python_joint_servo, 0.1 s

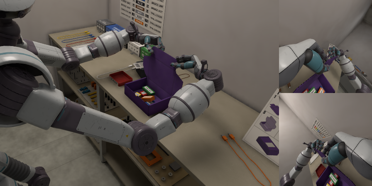R joints 73 18 -14 64 103 -81 7, 848 -87 1120, -46 85 -25, 85 50 14, 14, tips 21 40 153, 30 73 155, 6 76 154. L joints 75 23 -24 64 112 -75 6, 850 81 1119, -46 -85 -25, -86 50 -13, 13, tips 22 -37 153, 30 -69 156, 6 -72 155. Torso joints 479. Base. Camera 11 -875 1697, 50 65 -57, 81 -58 6
right.servo_j([1.268, 0.316, -0.238, 1.115, 1.796, -1.411, 0.120])
right.gripper.move(0.014)
right.move_thumb(0.021, 0.040, 0.153)
right.move_index(0.030, 0.073, 0.155)
right.move_middle(0.006, 0.076, 0.154)
left.servo_j([1.300, 0.397, -0.411, 1.113, 1.951, -1.304, 0.096])
left.gripper.move(0.013)
left.move_thumb(0.022, -0.037, 0.153)
left.move_index(0.030, -0.069, 0.156)
left.move_middle(0.006, -0.072, 0.155)
torso.move(0.479)
base.move(0.000, 0.000, 0.000)

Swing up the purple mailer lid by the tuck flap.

right.servo_j([1.254, 0.305, -0.211, 1.132, 1.791, -1.396, -0.051])
right.gripper.move(0.011)
right.move_thumb(0.021, 0.040, 0.152)
right.move_index(0.030, 0.074, 0.155)
right.move_middle(0.006, 0.071, 0.154)
left.servo_j([1.282, 0.384, -0.376, 1.128, 1.940, -1.292, -0.074])
left.gripper.move(0.011)
left.move_thumb(0.022, -0.036, 0.153)
left.move_index(0.030, -0.069, 0.155)
left.move_middle(0.006, -0.067, 0.155)
